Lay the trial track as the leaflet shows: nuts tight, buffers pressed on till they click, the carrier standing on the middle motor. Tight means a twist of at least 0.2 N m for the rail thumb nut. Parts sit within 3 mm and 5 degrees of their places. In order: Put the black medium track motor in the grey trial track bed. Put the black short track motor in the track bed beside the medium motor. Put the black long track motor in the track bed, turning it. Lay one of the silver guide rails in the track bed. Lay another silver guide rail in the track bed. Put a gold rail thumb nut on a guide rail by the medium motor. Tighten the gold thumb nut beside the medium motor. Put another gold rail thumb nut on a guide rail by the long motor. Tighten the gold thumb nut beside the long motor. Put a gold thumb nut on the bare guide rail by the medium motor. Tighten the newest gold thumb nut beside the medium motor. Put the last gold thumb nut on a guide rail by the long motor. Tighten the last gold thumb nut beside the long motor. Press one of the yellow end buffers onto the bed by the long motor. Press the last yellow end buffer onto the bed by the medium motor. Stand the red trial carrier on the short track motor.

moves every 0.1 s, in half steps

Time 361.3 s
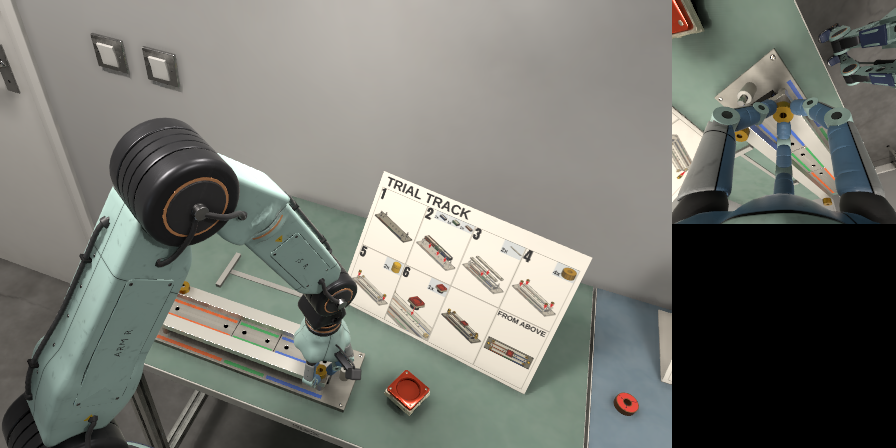C546 R505735384501600500400501490019t500482646i515508647m485508647e464600357

R500504500
R500504500
Rm509494495
R500502500
R500498500
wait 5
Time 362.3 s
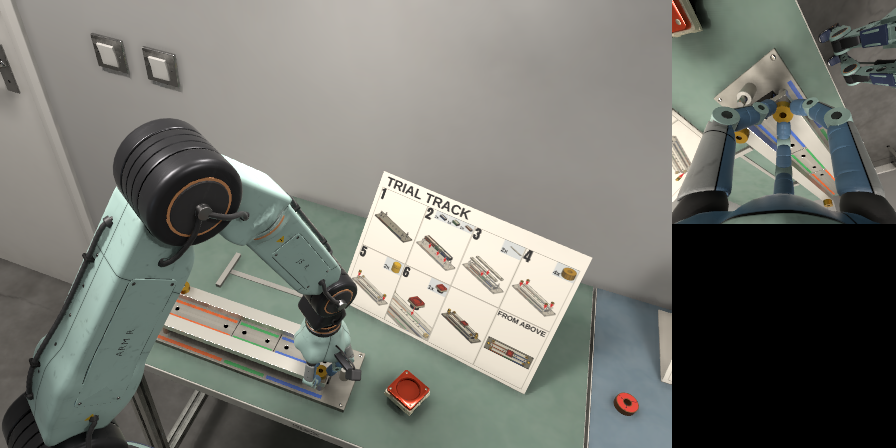C546 R505736384501600500400501490019t500482646i515508647m485508647e465600358

R500500500500510500500
R500500500500530500500
R499502498500556500500
R501502497500582500500i490495495
R501502497500598500500
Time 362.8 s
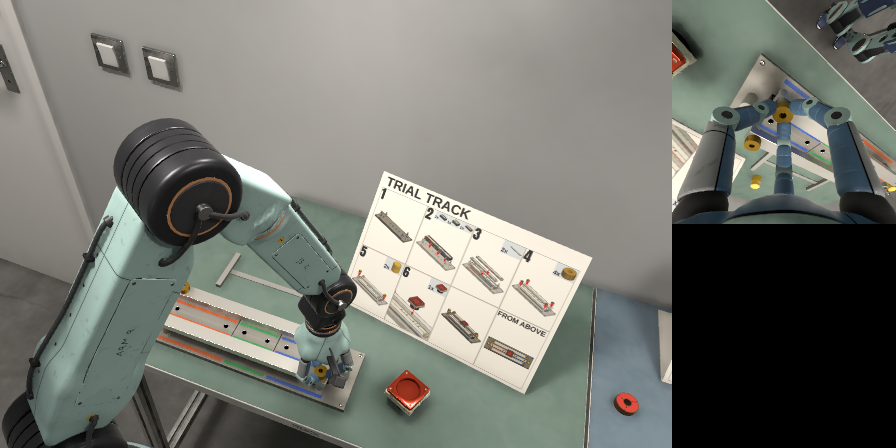C546 R505736384501600500404501529019t500482646i515508646m485508647e465601358

R499502498500606500500
R499502498500606500500
R499502498500606500500
R499502498502604499500
R499500498502606499500
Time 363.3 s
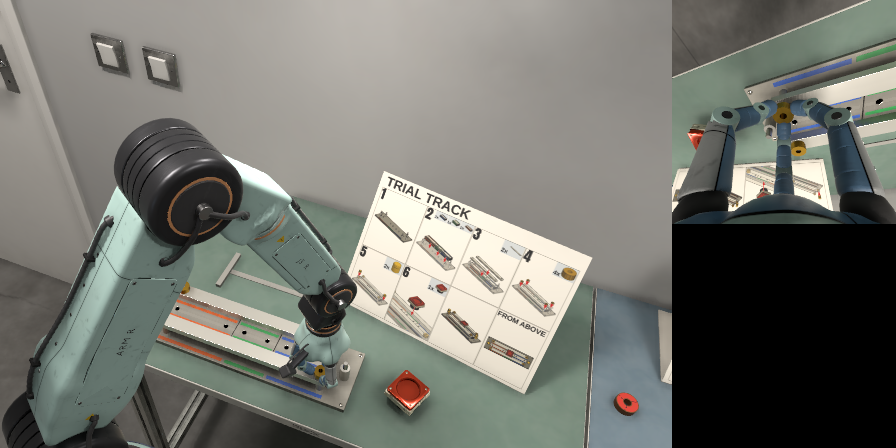C546 R505736384501600500471500596018t500482646i515508646m485509647e465601358

R499500498501606502500
R499502498501604502500
R499502498501606502500
R499502496500606500500
R499502496500604500500
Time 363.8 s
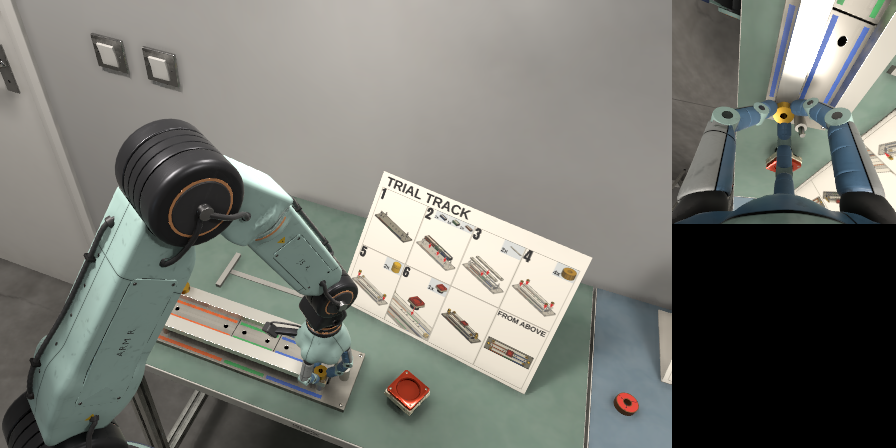C546 R506736384501600500564499577019t500483646i515509647m486509646e465601358

R499500498500606500500
R499500498501604502500
R497502499501604502500
R497502499500606500500
R497502499500604500500i489495495m508492495
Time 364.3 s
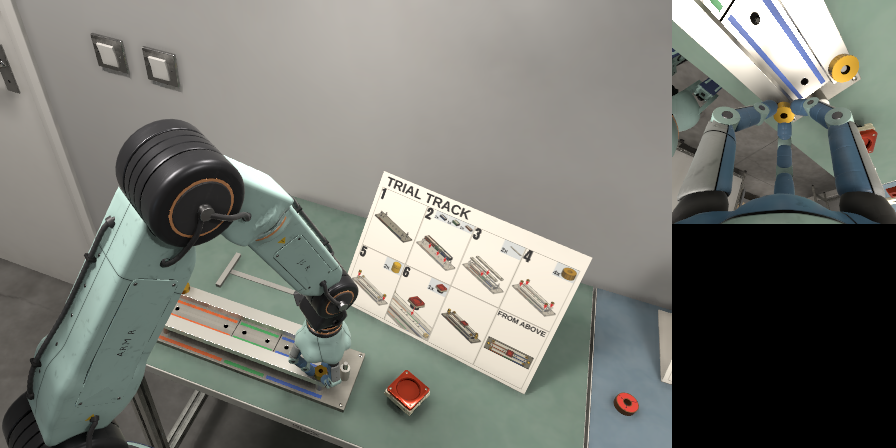C546 R506736384501600500599499489019t500483646i515508647m486509646e465601358

R497502499500606500500
R497500499500606500500
R497500499500606500500
R497502499501606502500
R497502499501604502500
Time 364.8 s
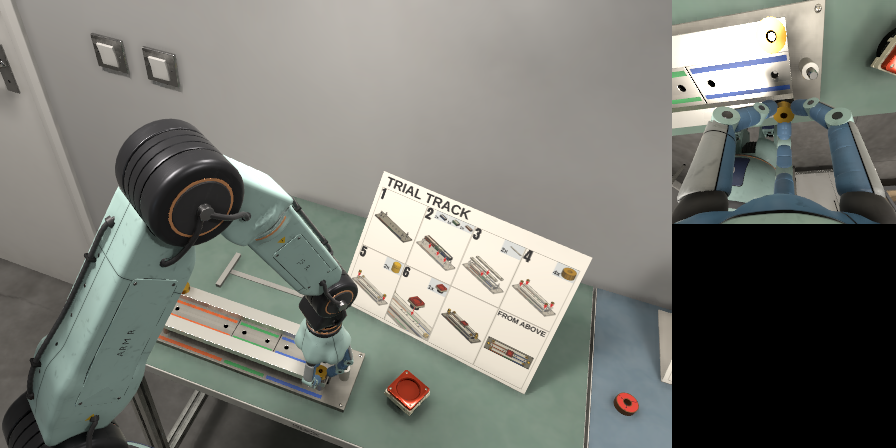C546 R506736384500600500546500411018t500483646i515509647m486509646e465601358

R497502499500606500500
R497500499500606500500
R497500499500606500500
R498502501500594500500
R498502501500572500500
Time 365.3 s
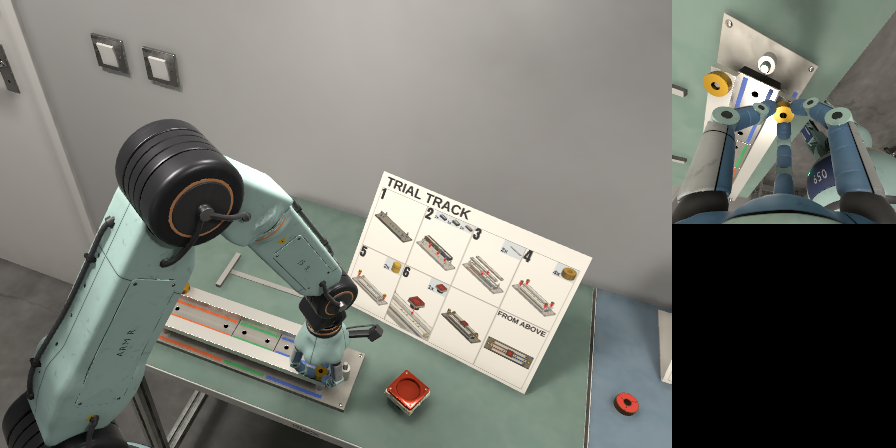C546 R506736384500600500453500412019t500482646i515508646m486508646e465601358

R500502500500548500500
R500502500500522500500
R500502500500506500500
hold
hold
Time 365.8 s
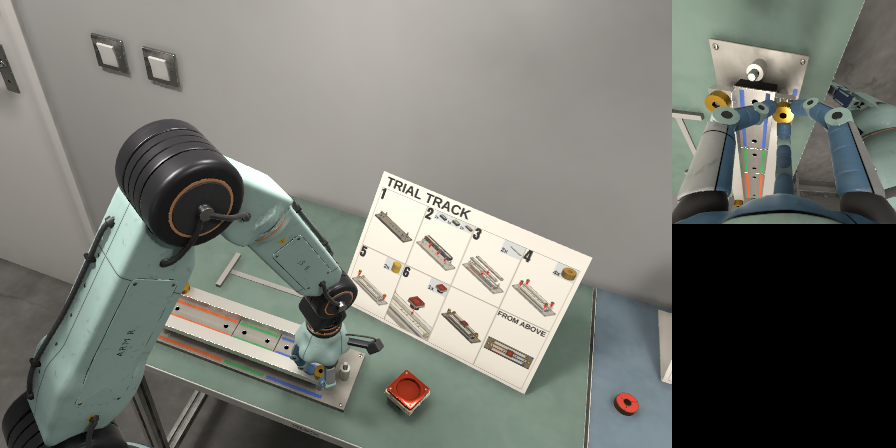C546 R506736384501600500435500424020t500481647i515509647m485508646e465601358

Rt500504499i494497498m504496498
Rt500501500i499500500m501500500
Rt500498500i502501500m498501500
Rt500496500i503502500m497502500
hold
Ri502501500m498501500
Ri502501500m498501500
Rm498501500
Ri501501500
hold
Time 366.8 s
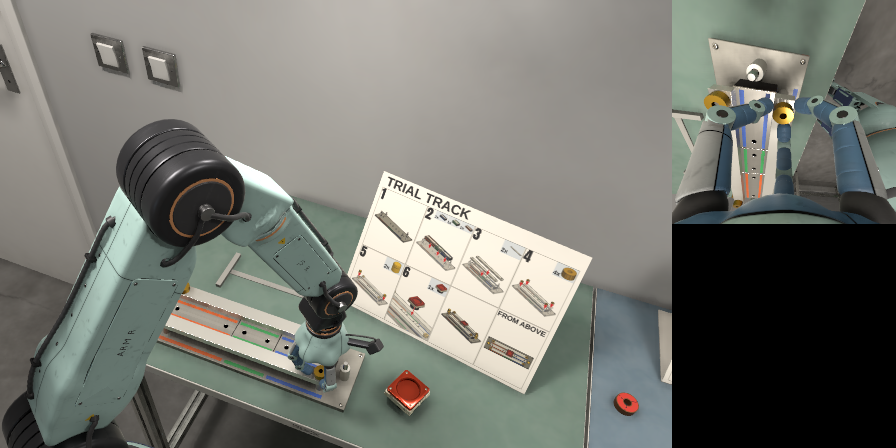C546 R506736384500600500435500424029t500477647i519511647m481511646e465601358

hold
R500500500500480500500
R500500500500454500500
R500500500500428500500
R500500500500410500500
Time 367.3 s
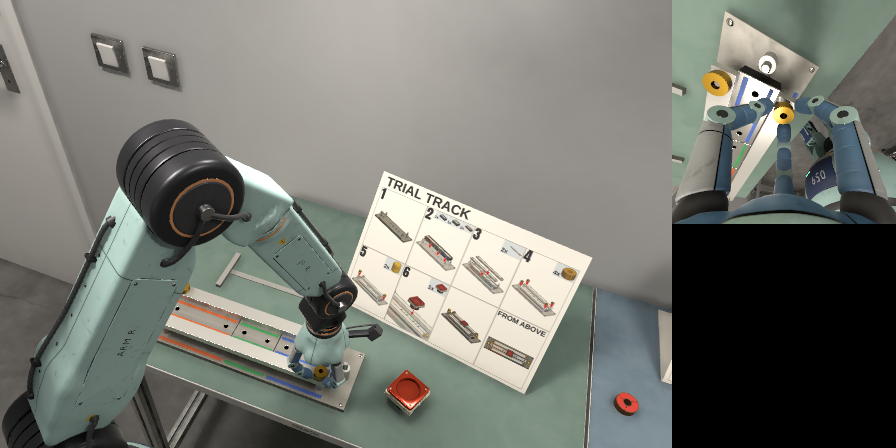C546 R506736384500600500470500405029t500477647i520511647m481511646e465601358

R500500500500402500500
R500500500500398500500
R500500500500400500500
R500500500500400500500
R500500500500400500500
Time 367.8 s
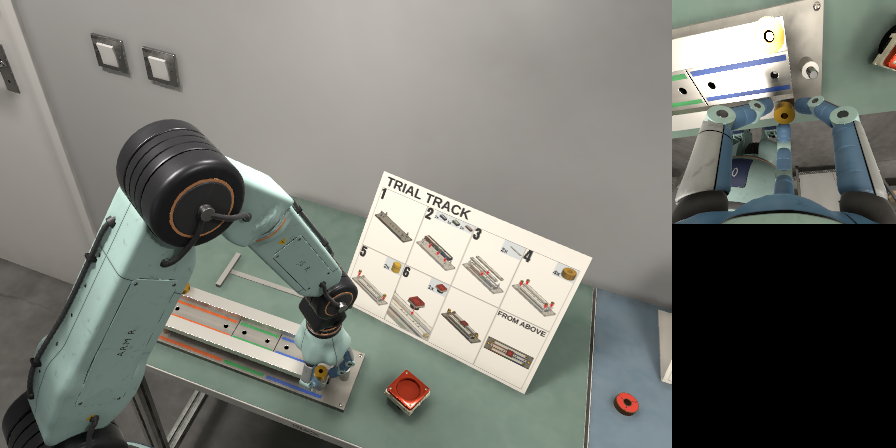C546 R505736384500600500560500420029t500477647i520511647m481511646e465601358

R500500500500398500500
R500500500500400500500
R500500500499398498500
R502500499499400498500
R500500500498400501500
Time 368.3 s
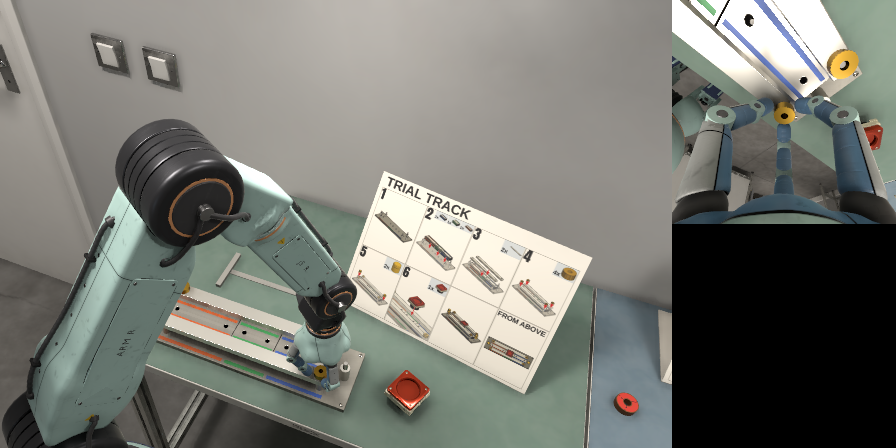C546 R506736384501600500600499502029t500477647i520511647m481511646e465601358

R500500500498400501500
R500500500500400500500
R500500500500400500500
R500500500500398500500
R500500500500400500500
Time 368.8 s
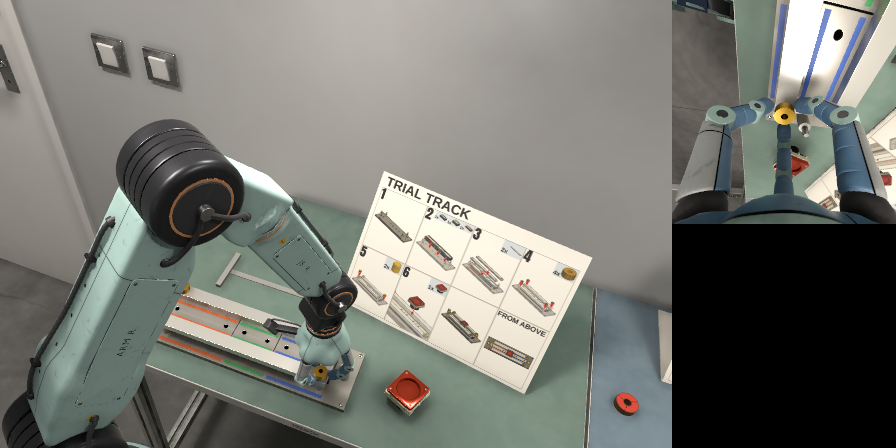C546 R506736384500600501557499582029t500477647i520511647m481511646e465601358

R500500500498400501500
R498500501498398501500
R498500501500400500500
R500500500500398500500
R500500500500398500500
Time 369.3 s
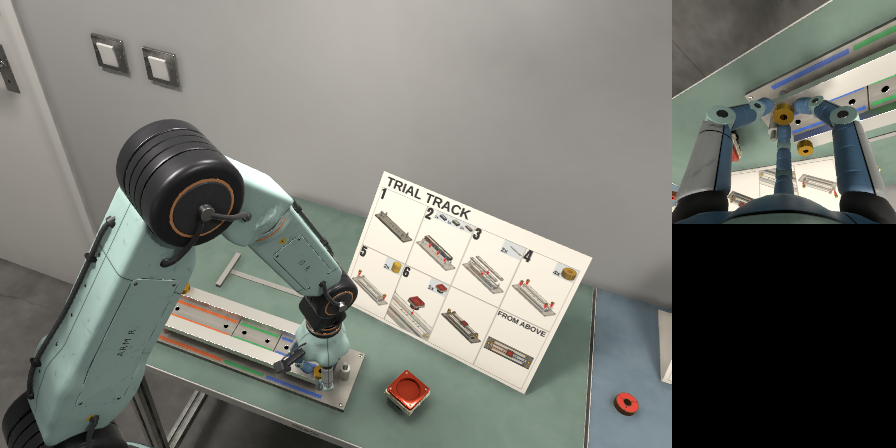C546 R505736384500600500466500594029t500477647i520511647m481511646e465601358

R500500500500398500500
R500500500499402498500
R499500498499400498500
R500500500500400500500
R500500500500400500500
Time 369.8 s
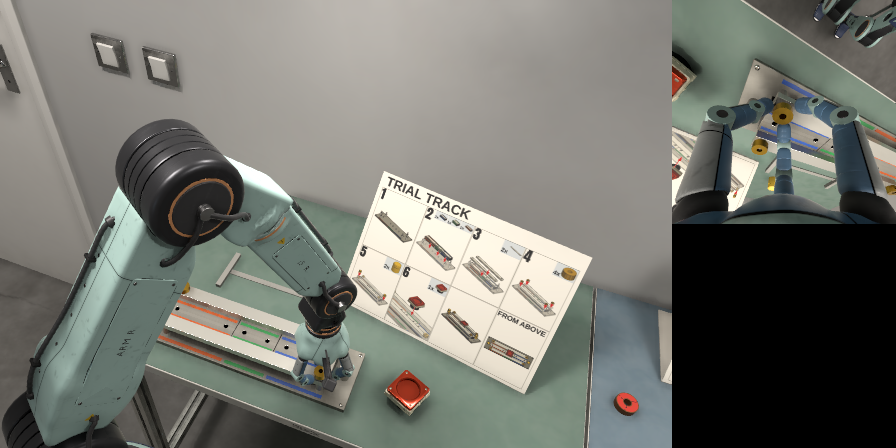C546 R505736384500600500404500529029t500477647i520511647m481511646e465601358

R502500499500404500500
R500500500500418500500
R500500500500444500500
R499500498500470500500
R499502498
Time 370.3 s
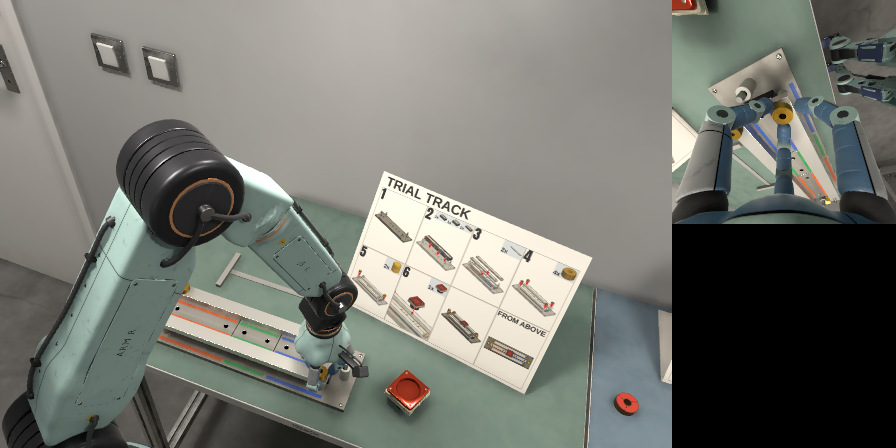C546 R505736384500600500403500474029t500477647i520511647m481511646e465601358

R500502500
hold
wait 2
Rt500505500i496497500m504498500
hold
Rt500505500i495497500m504498500
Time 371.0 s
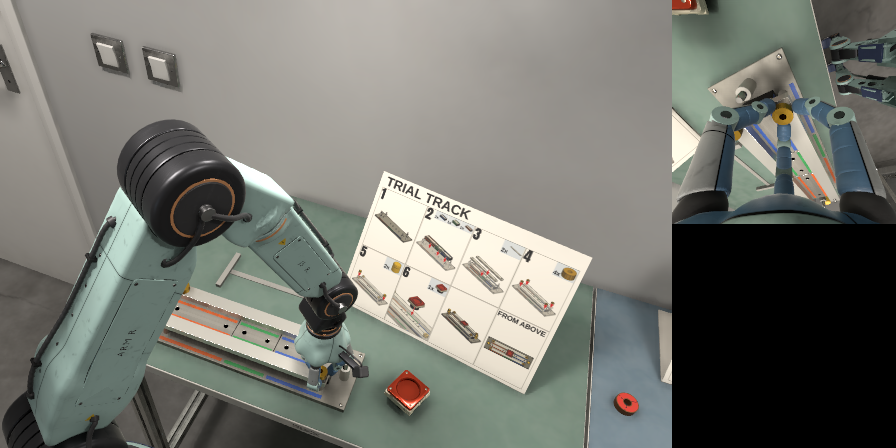C546 R505737384500600500403500474023t500480647i517509647m483510647e465601358

Rt500500499i495497500m504498500
Rt500499499i495498500m500499500
Rt500504499i497499499m502498499
Rt500508497i494497496m506496496
Rt500509498i494497496m507497497
hold
Rt500507498m507496497
Rt500507497i493496496
Ri492495496m508495496
Rt500508496i491495495m509494495
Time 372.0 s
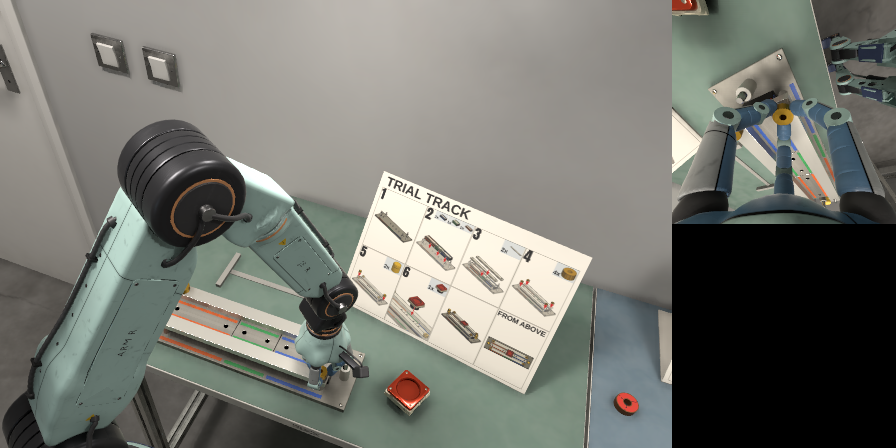C546 R506737384500600500403500475019t500482647i514508646m485509646e466601358

R498500501500510500500m510494495
R498500501500530500500
R500498500500558500500
R500498500500582500500
R500498500500596500500
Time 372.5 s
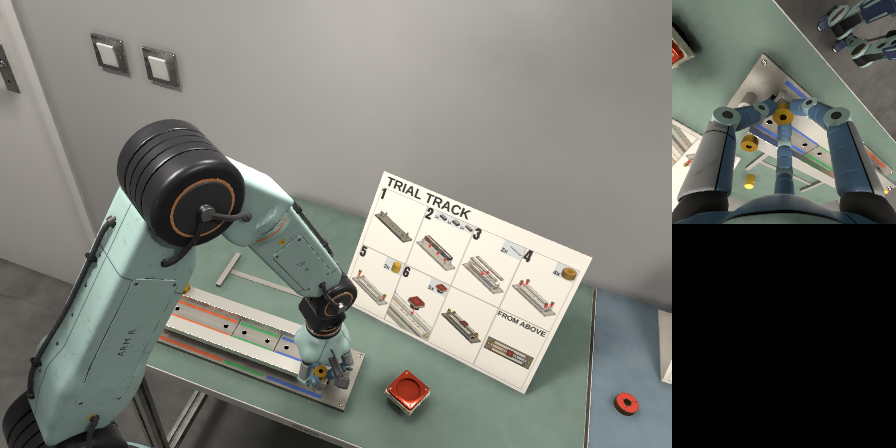C546 R505737384501600500403500523018t500482647i515507646m485509646e465601358

R499498498500600500500
R499500498500602500500
R500500500500600500500
R500498500501602502500m508493495
R500498500501604502500
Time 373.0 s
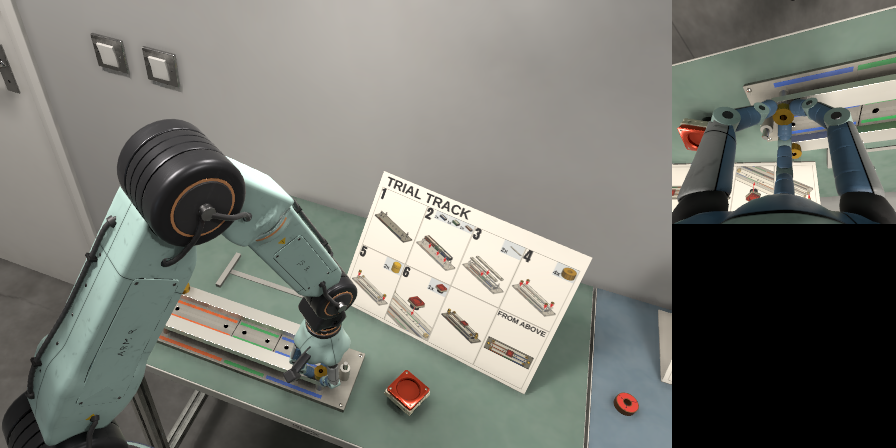C546 R505737384500600500462500593018t500483646i514508646m485510646e465601358

R499500498500602500500
R499500498500600500500
R499498498500600500500
R501498497500602500500i490495495m509491495
R499498498500602500500
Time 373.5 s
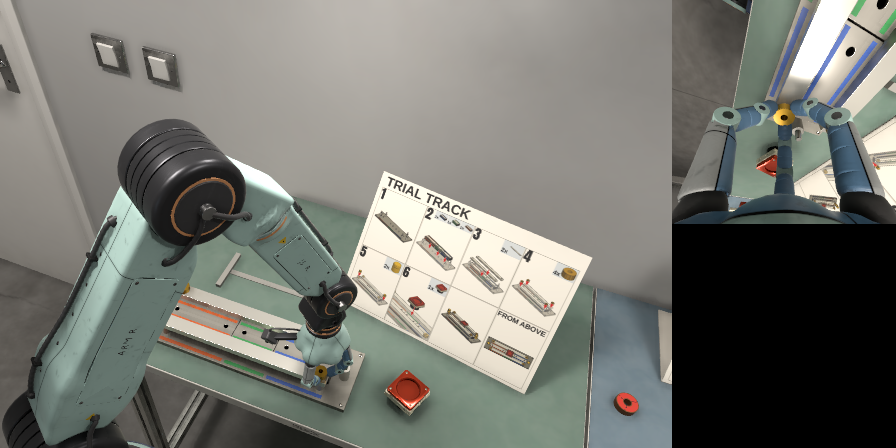C546 R505737384500600500554500584019t500483646i515508646m485510646e465601358

R499498498502600499500
R499498498502600499500
R499498498500600500500
R499498498501602502500
R499498498501602502500
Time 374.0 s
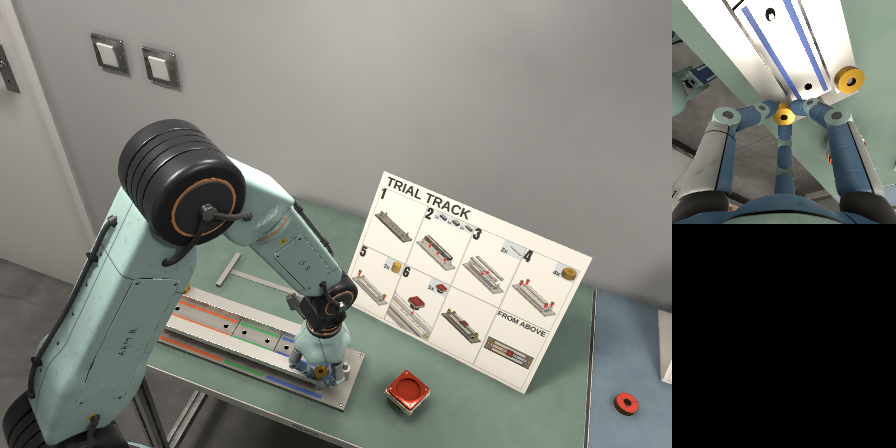C546 R506737384500600500600500506018t500483646i515508646m485510646e466601358

R499498498500600500500i488496494m508491495
R499498498500602500500
R499498496500602500500
R499498496500600500500
R497498497500600500500
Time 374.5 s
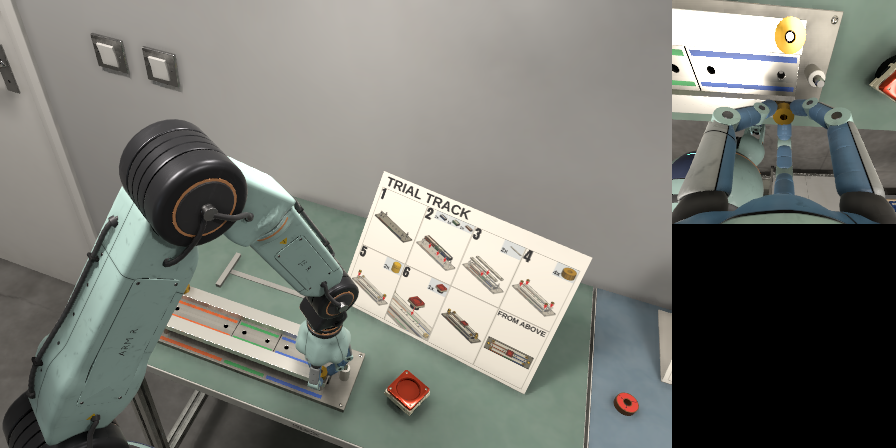C546 R506737384500600500562500422018t500482646i515508646m485509646e466601358

R497498497500602500500
R497498497500600500500
R497498497500600500500
R497498499500602500500
R497498499500602500500
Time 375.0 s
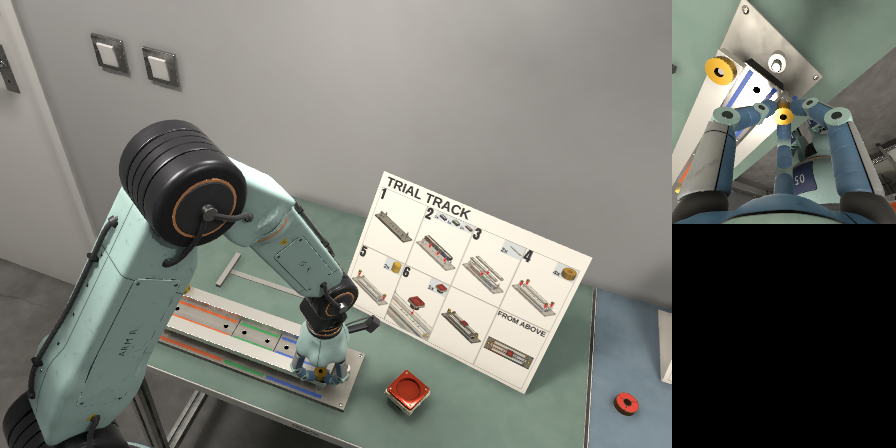C546 R506737384500600500473500404018t500482646i515508646m485509646e466601358

R497498499500590500500
R498498501500570500500
R498498501500546500500
R498496501500520500500
hold
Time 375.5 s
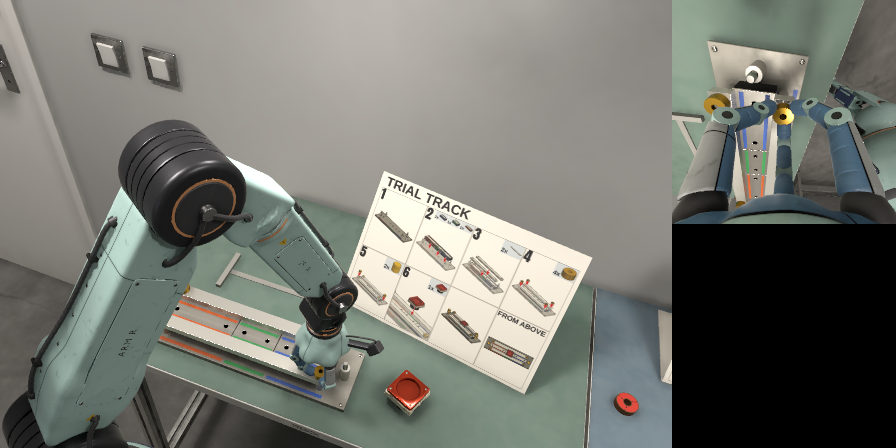C546 R506737384500600500433500426019t500482646i515508646m485509646e466601358

R498498501
hold
Rt500504499i494498498m504496498
Rt500501500i499500500m500500501
Rt500498500i502501500m498501500
Rt500496499i503502499m496502499
hold
Rt500498500m498501500
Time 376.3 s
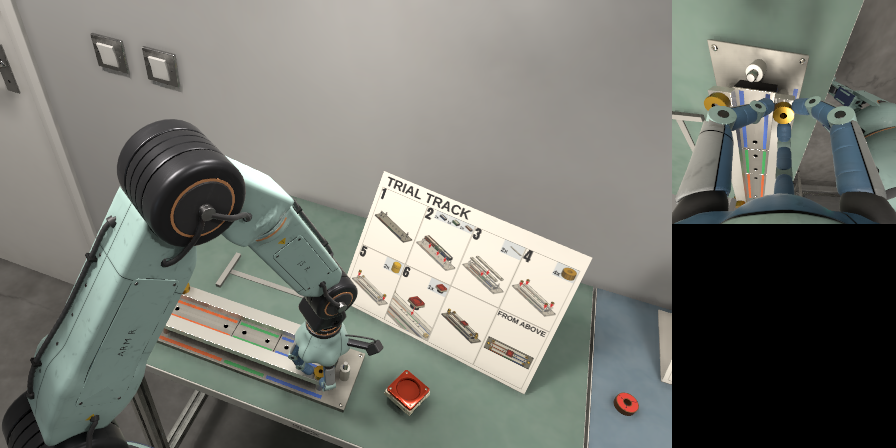C546 R505737384500600500433500425026t500478646i518509646m482510646e465601358

Ri502501500
Ri502501501m499500501
Ri501501501
hold
Ri500501500
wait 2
R500500500500480500500
R502500499500454500500
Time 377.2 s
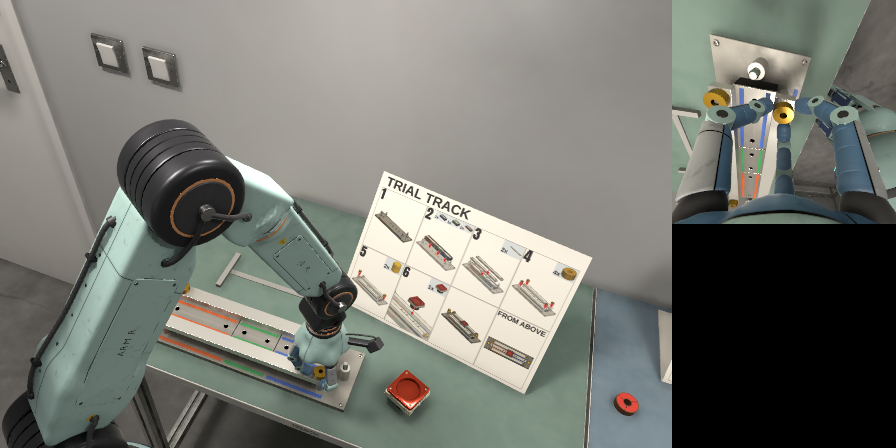C546 R505737384500600500442500418029t500477647i519511647m480511647e465601358

R502500499500428500500
R500500500500410500500
R498500501500400500500
R498500501500398500500
R500500500500398500500
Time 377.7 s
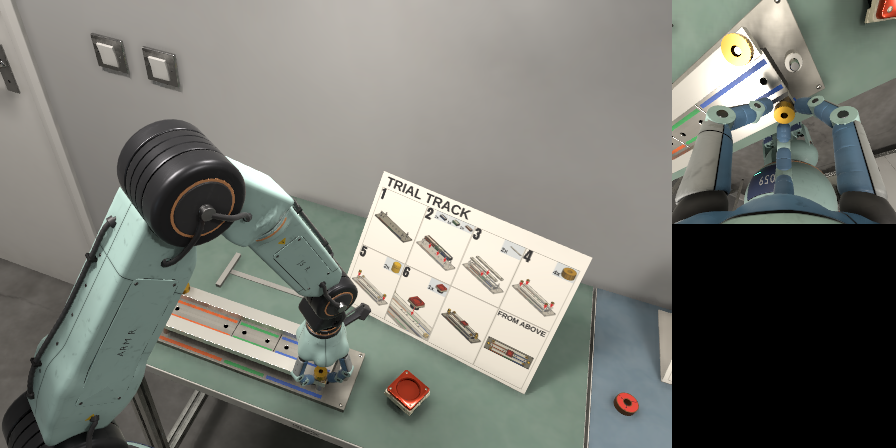C546 R505737384500600500524500403029t500477647i519511647m480511647e465601358

R500500500500398500500
R500500500500398500500
R500500500500400500500
R500500500500400500500
R500500500500398500500
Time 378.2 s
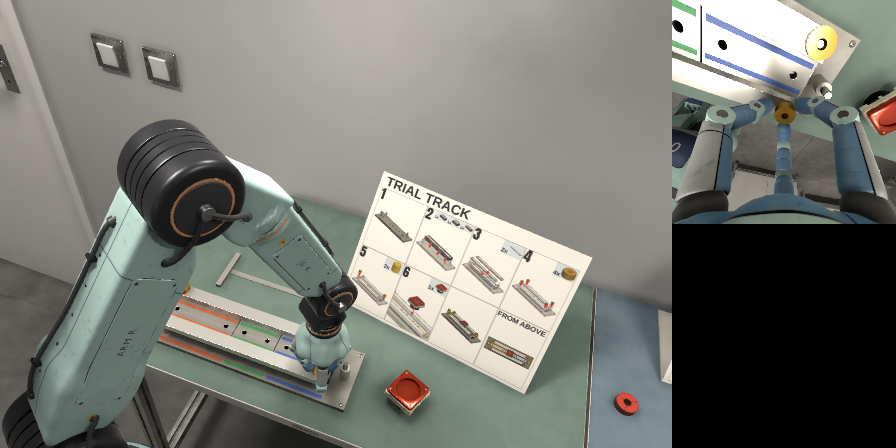C546 R505737384500600500593500463029t500477647i519511647m480511647e465601358

R500500500499400498500
R500500500499398498500
R500500500498400501500
R502500499498400501500
R502500499500398500500
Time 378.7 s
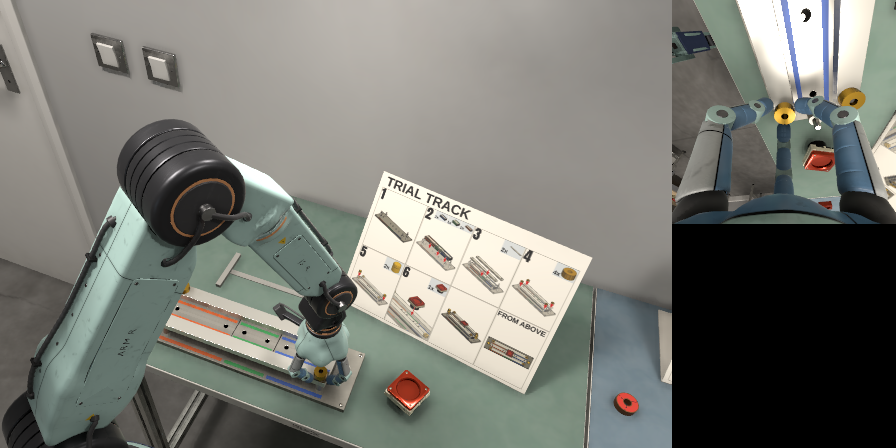C546 R506737384501600500584500554029t500477647i519511647m480511647e465601358

R500500500500398500500
R500500500500400500500
R500500500500400500500
R500500500498400501500
R500500500498400501500
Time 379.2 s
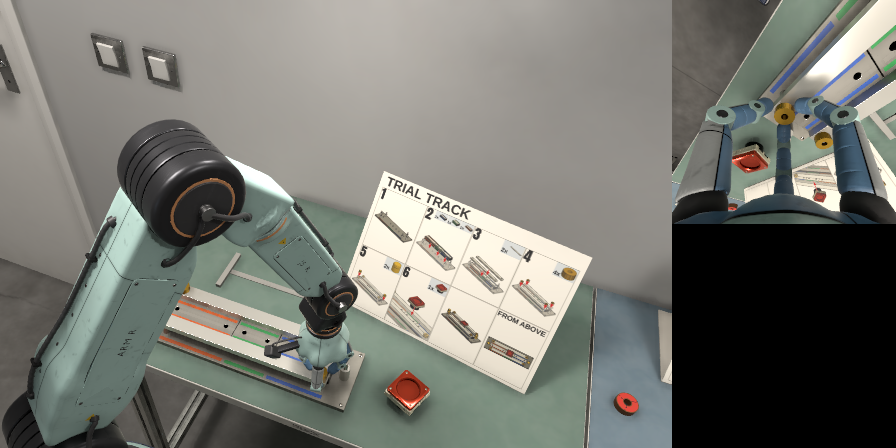C546 R506737384500600500505500600029t500477647i519511647m480511647e465601358

R498500501500398500500
R500500500500400500500
R500500500500402500500
R500500500500398500500
R500500500499400498500
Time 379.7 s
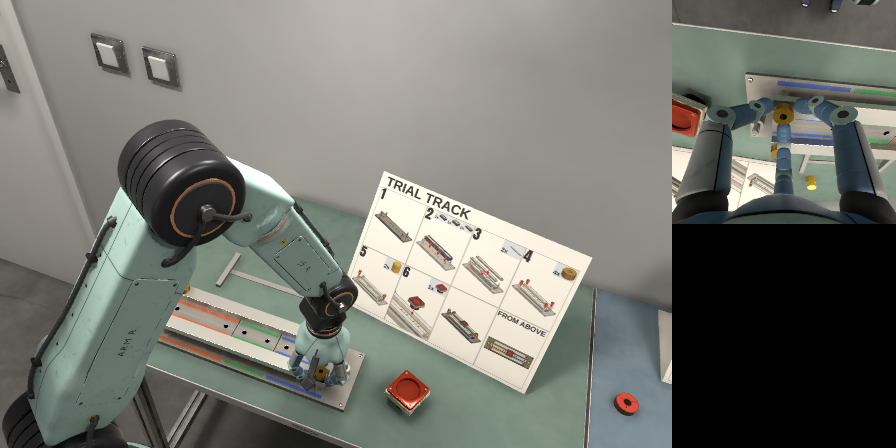C546 R505737384500600500422500562029t500477647i519511647m480511647e466601358

R500498500499398498500
R500498500500398500500
R500500500500402500500
R500500500500420500500
R500500500500444500500
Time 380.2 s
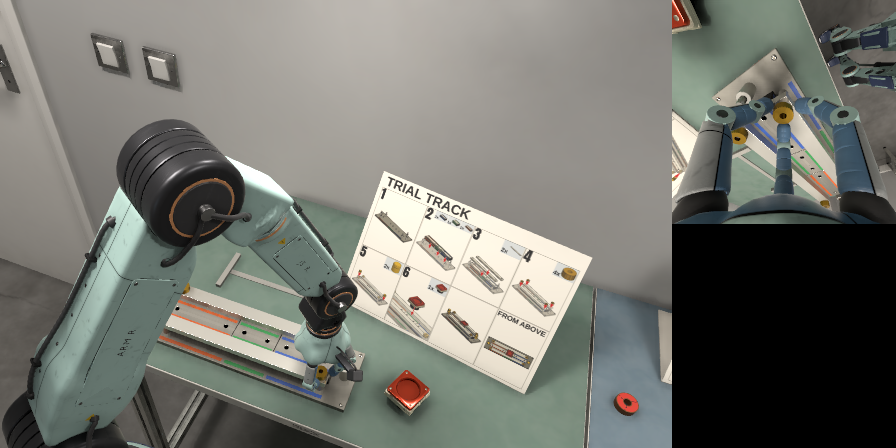C546 R505736384500600500401500483029t500477647i519511647m480511647e465601358

R500502500500470500500
R500502500500488500500
hold
hold
Rt500505500i496498500m505498500
hold
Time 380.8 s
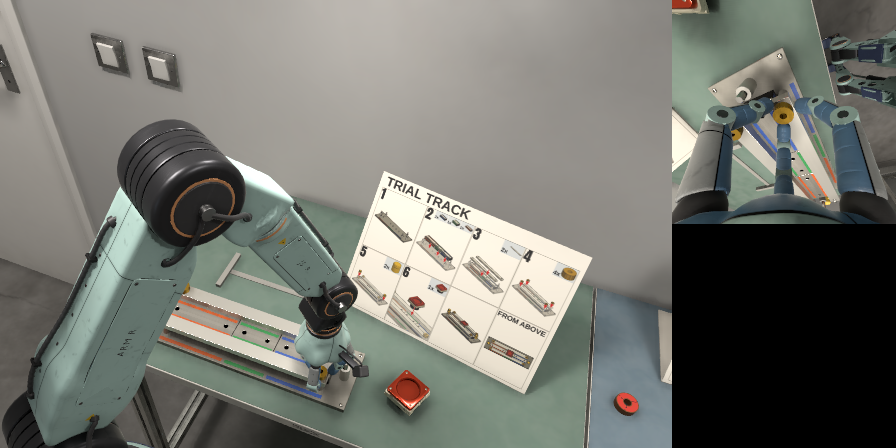C546 R505737384500600500403500474027t500478647i519511647m481511647e466601358

Rt500505500i496497500m505497500
Rt500500499i496497500m505497500
Rt500500499i496497500m500499499
Rt500504499i497499499m504498498
Rt500508498i494497497m508496496
Rt500508497i494497496
Rm508495496
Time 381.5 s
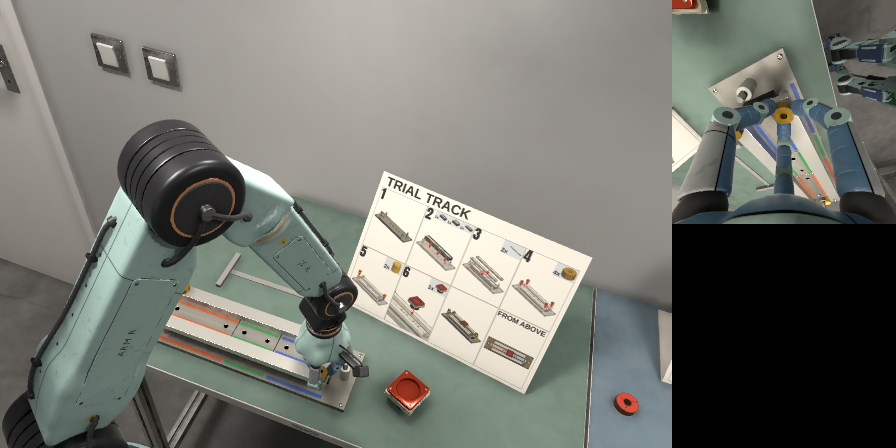C546 R506737384500600500403500474019t500482647i515509647m485509647e466601358

hold
Ri494496497
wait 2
R499500498500522500500
R499500498500546500500
R499500498500572500500
R499500498500590500500t500507497i493496496m508495496
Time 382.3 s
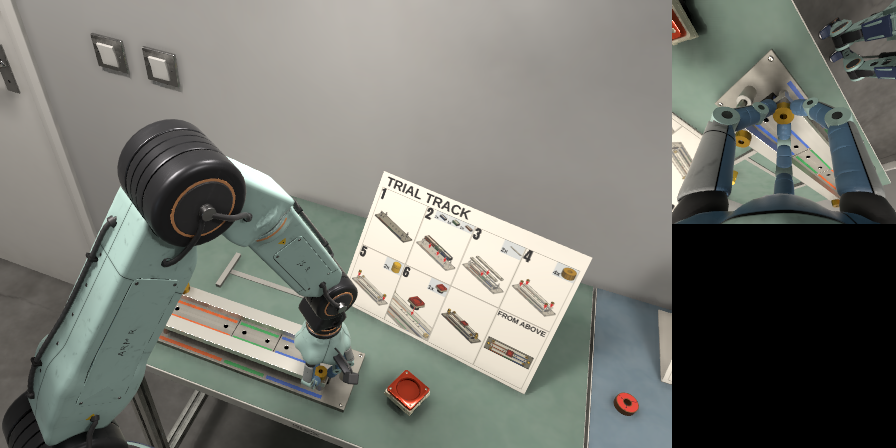C546 R506737384500600500400500505019t500482647i515508646m485509647e466601358

R499500498500600500500t500508497i492496496m509494496
R499500498500602500500t500509497i491495496m510493495
R499500498500604500500
R497500499501604502500
R497500499501602502500i491495495
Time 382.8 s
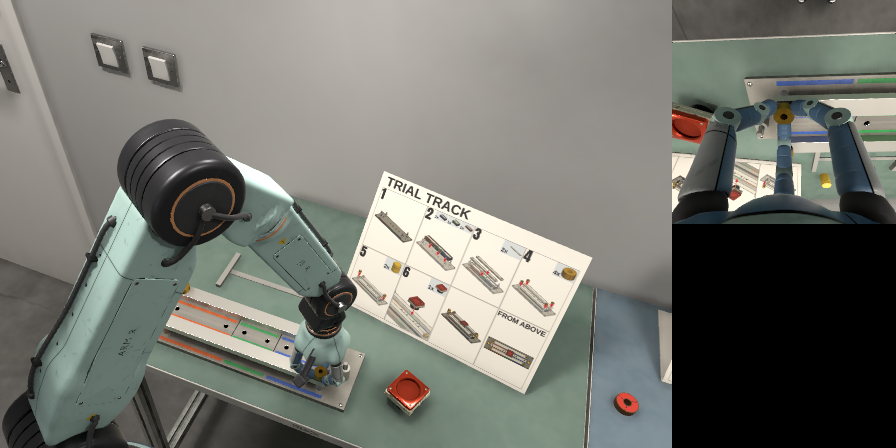C546 R506737384501600500446500584019t500482647i514508646m485509647e465601358

R499500498500600500500
R497500499500600500500
R497500499500604500500
R499500498501602502500
R499500498501602502500
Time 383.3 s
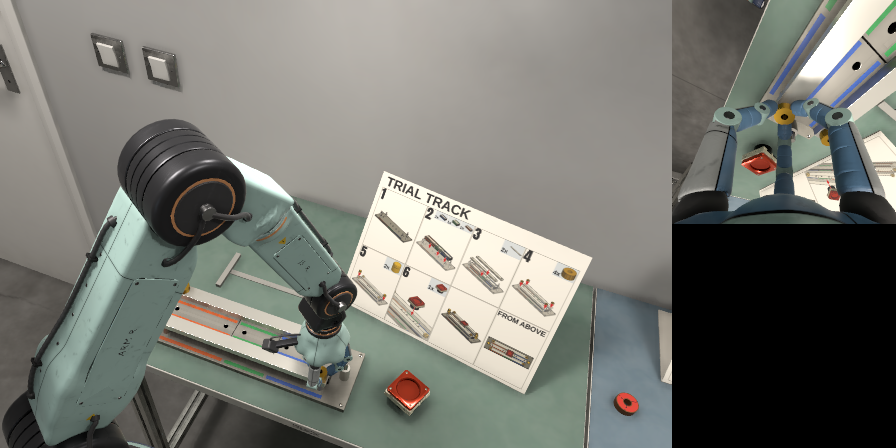C546 R506737384500600500537500593019t500483647i515509646m485510647e466601358

R500500500500602500500
R498500501500602500500
R500500500502600499500
R499500498502602499500
R500500500500600500500
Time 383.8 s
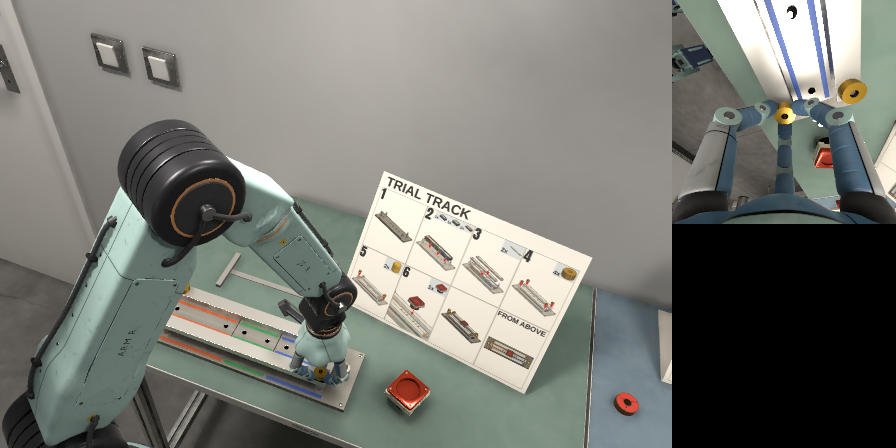C546 R506737384501600500597499524019t500483647i515509646m486510647e465601358

R500500500500602500500
R499500498500602500500
R499500498502602499500
R499498498502600499500
R499498498500602500500
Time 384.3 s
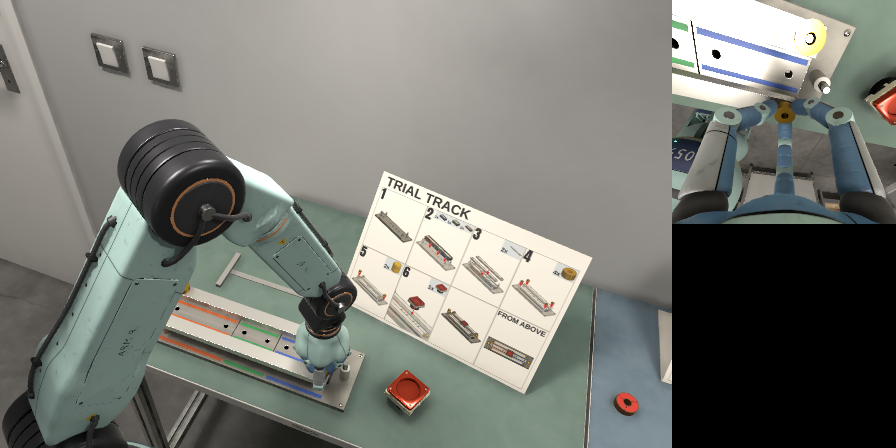C546 R505737384501600500577500436019t500483647i516509646m486509647e465601358

R500500500500602500500i488495495m508492495
R500500500500604500500
R500500500500602500500
R500500500500600500500
R499500498500602500500
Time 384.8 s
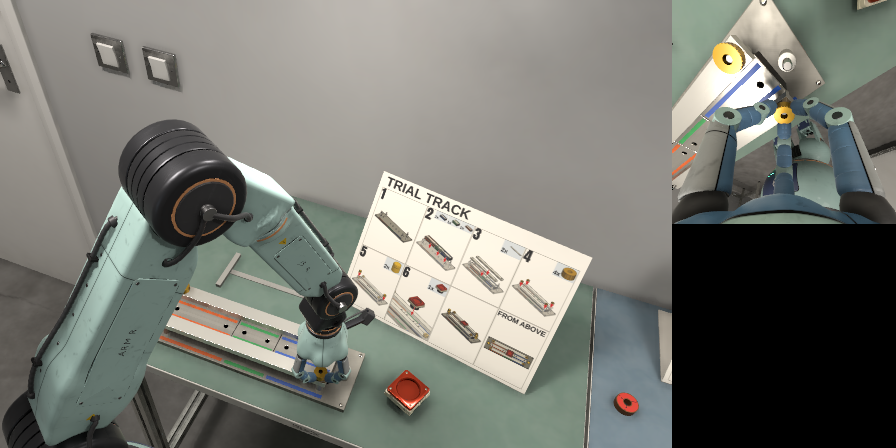C546 R505737384500600500492500400019t500482647i515508647m486509647e466601358

R501500497500598500500
R501500497500582500500
R499500498500556500500
R499500498500530500500
R499500498500510500500
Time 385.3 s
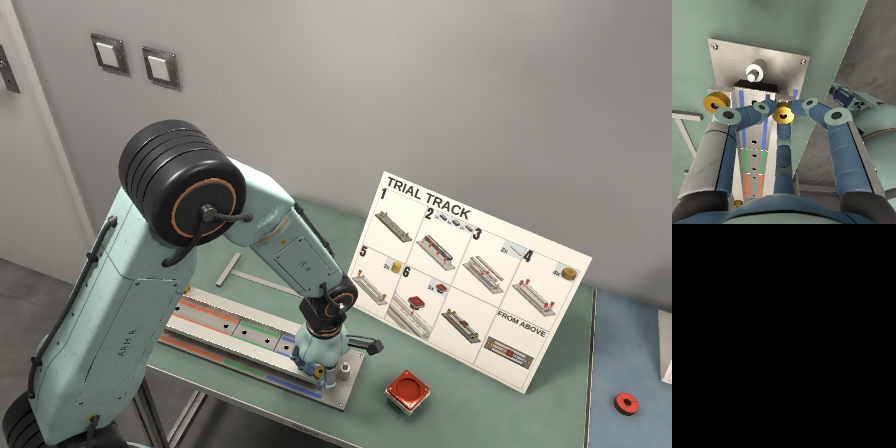C546 R506737384500600500434500425019t500482647i515508646m485508647e466601358

Rt500509496i490497495
hold
Rt500507497i493497496m507495496
Rt500502499i498499499m502498499
Rt500499500i501500500m499501500
Rt500497500i503502500m497502500
R500500500t500495500i504503500m496503500
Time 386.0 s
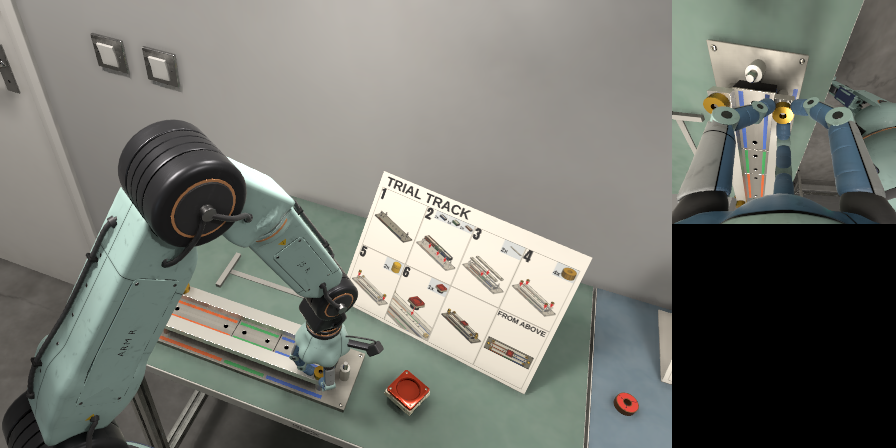C546 R505737384500600500433500426022t500479648i516509646m484509647e466601358

hold
Rt500498500
Rt500500499
Rt500501499
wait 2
R500500500499478498500
